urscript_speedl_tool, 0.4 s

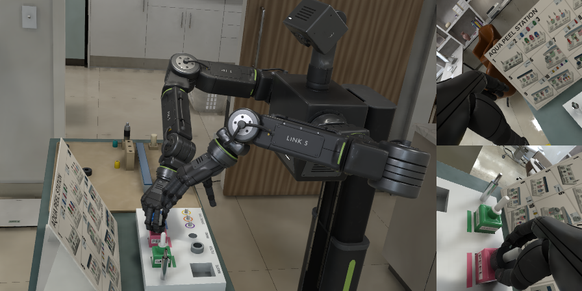R -73 743 1190, 1 100 1, -45 1 -89, 25, tips 11 20 104, 21 58 105, 5 58 105, -8 34 48, -18 34 44. L 0 547 970, 0 100 0, 97 0 23, 81, tips 13 10 103, 18 -89 104, 3 -90 105, -11 -90 102, -24 -88 86. Base. Camera 836, 4 39 92, 99 -11 0

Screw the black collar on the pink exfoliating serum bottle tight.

speedl(in_tool([0.002, -0.001, -0.001, -0.01, 0.00, 1.58]), a=5) # right
rq_move(226) # right
set_thumb([0.003, 0.000, 0.000]) # right
set_index([0.000, 0.000, 0.000]) # right
set_middle([0.000, 0.000, 0.000]) # right
set_ring([-0.002, 0.002, -0.002]) # right
set_little([-0.001, 0.002, -0.002]) # right
speedl(in_tool([-0.001, 0.001, 0.000, 0.00, 0.00, 0.00]), a=5) # left
rq_move(0) # left
set_thumb([0.000, 0.000, 0.000]) # left
set_index([0.000, 0.000, 0.000]) # left
set_middle([0.000, 0.000, 0.000]) # left
set_ring([0.000, 0.000, 0.000]) # left
set_little([0.000, 0.000, 0.000]) # left
set_base([0.000, 0.000, 0.000])
